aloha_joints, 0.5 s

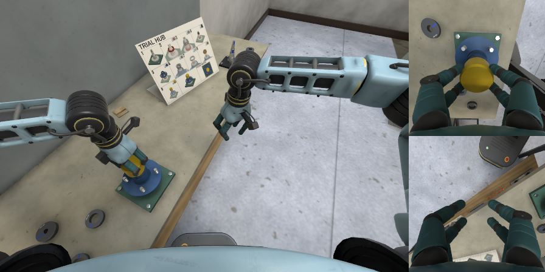R joints 99 33 -103 102 -85 81 133, 454 -96 181, 0 0 -100, -43 90 0, 38, tips 19 -27 131, 19 27 131, -19 28 131, -19 -27 132. L joints 110 67 -117 136 -91 78 -50, 343 216 168, 0 0 -100, -45 -89 0, 41, tips 19 28 130, 19 -29 131, -19 -29 131, -19 29 131. Torso joints 781. Base. Camera 126 0 620, 57 -1 -82, -2 -100 0
[1.913, 1.169, -2.040, 2.370, -1.595, 1.369, -0.865, 0.36, 0.019, 0.028, 0.130, 0.019, -0.029, 0.131, -0.019, -0.029, 0.131, -0.019, 0.029, 0.131, 1.723, 0.583, -1.796, 1.788, -1.475, 1.407, 2.313, 0.34, 0.019, -0.027, 0.131, 0.019, 0.027, 0.131, -0.019, 0.028, 0.131, -0.019, -0.027, 0.132, 0.781, 0.000, 0.000, 0.000]

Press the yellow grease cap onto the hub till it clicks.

[1.880, 1.161, -2.060, 2.362, -1.638, 1.339, -0.860, 0.23, 0.018, 0.006, 0.124, 0.020, 0.007, 0.116, -0.018, 0.007, 0.116, -0.017, -0.005, 0.117, 1.723, 0.584, -1.796, 1.788, -1.475, 1.407, 2.313, 0.34, 0.019, -0.027, 0.131, 0.019, 0.028, 0.131, -0.019, 0.028, 0.131, -0.019, -0.027, 0.132, 0.781, 0.000, 0.000, 0.000]
